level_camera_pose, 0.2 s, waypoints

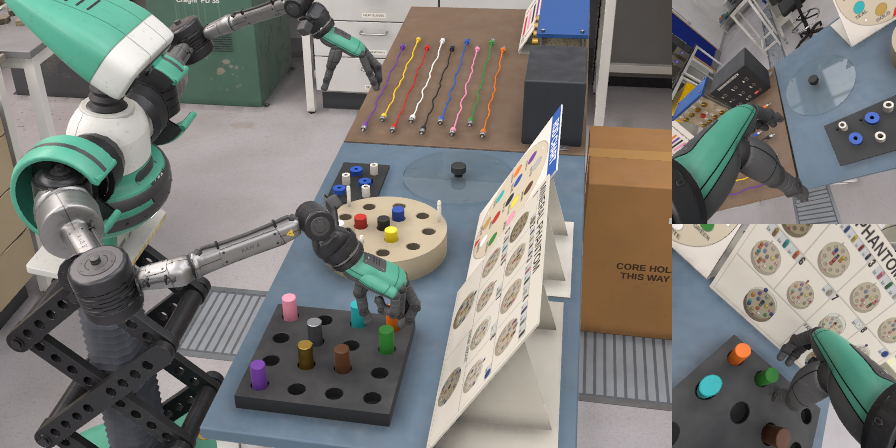R 33 953 1272, 0 100 0, 100 0 -7, 38, tips 15 20 124, 24 73 125, 6 73 125, -10 40 66, -21 39 60. L -11 858 2028, 0 100 0, -100 0 7, 96, tips 15 12 123, 21 -106 124, 4 -106 125, -13 -107 122, -28 -104 102. Base. Camera 1039, -3 52 86, 100 5 0
R508738568500600500600500493038t500500500i500500500m500500500r500500500l500500500 L497714757500600500400500507096t500500500i500500500m500500500r500500500l500500500 B500500500

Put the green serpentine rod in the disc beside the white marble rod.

R508740568500600500600500493036t500502500i500499500m500499500
